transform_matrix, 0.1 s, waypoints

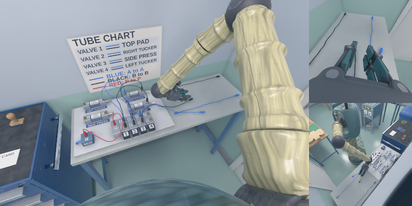R 713 -422 104, 13 -84 -53, -98 -2 -20, 28. Base. Head -18 47. Camera 126 -25 763, 65 -21 -73, -31 -95 0
matrix: -0.154 -0.980 0.127 0.713 -0.547 -0.022 -0.837 -0.422 0.823 -0.199 -0.533 0.104; gripper: 0.028
base: 0.000 0.000 0.000
head: -0.314 0.820

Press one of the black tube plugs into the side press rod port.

matrix: 0.042 -0.977 0.210 0.737 -0.442 -0.206 -0.873 -0.460 0.896 -0.056 -0.441 0.079
base: 0.001 0.000 0.000
head: -0.306 0.821
